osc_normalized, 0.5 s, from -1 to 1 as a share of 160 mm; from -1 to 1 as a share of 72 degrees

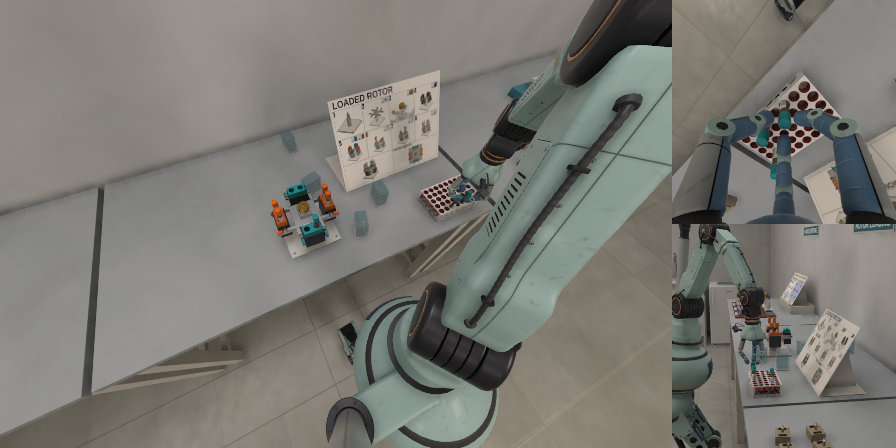R 251 -345 113, 0 0 -100, 96 27 0, 27, tips 0 -22 146, 19 11 146, -19 11 146. Base. Camera 32 182 665, 45 -21 -87, -42 -91 0

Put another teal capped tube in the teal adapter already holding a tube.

[-0.001, 0.001, -0.071, 0.000, 0.000, 0.000, 0.61, 0.000, 0.000, 0.000, 0.000, 0.000, 0.000, 0.000, 0.000, 0.000, 0.000, 0.000, 0.000]
